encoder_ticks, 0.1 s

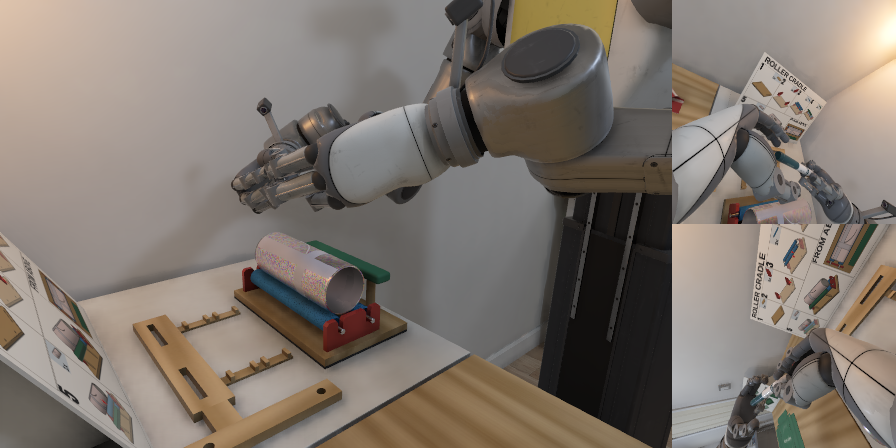R joints 19 18 -28 113 69 -46 91, 566 71 257, -20 95 23, 77 29 -56, 3, tips 17 40 134, 25 59 135, 6 59 135, -11 46 60. L joints 13 66 -42 134 10 -29 146, 542 168 283, 23 -94 -25, -89 -31 33, 63, tips 12 -9 134, 25 -87 135, 6 -90 135, -11 -44 71. Torso joints 818. Base. Camera 633 617 351, -25 -93 -28, -97 26 1
2266,2249,1726,3329,2833,1525,3079,3,17,40,134,25,59,135,6,59,135,-11,46,60,2200,2802,1568,3567,2165,1716,3713,63,12,-9,134,25,-87,135,6,-90,135,-11,-44,71,818,0,0,2048

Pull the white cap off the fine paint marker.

2266,2249,1725,3327,2835,1527,3075,0,12,53,129,24,54,133,6,52,131,-11,46,60,2216,2765,1548,3559,2143,1689,3712,47,14,-19,134,25,-82,135,6,-79,135,-11,-44,71,820,0,0,2048
